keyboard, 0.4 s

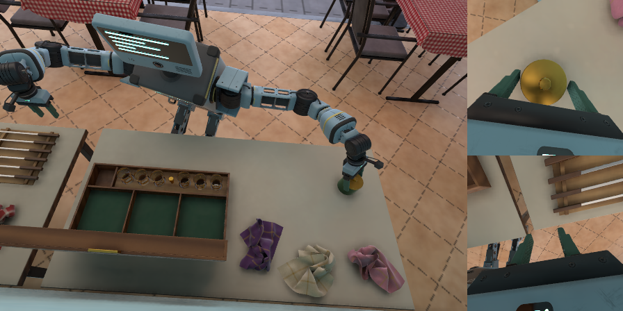R -701 819 641, 0 100 0, -100 0 5, 50. L 583 951 441, 29 91 -31, -74 0 -67, 95. Base. Camera 1022, 5 86 50, 100 -6 0

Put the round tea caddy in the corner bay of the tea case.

L> x12
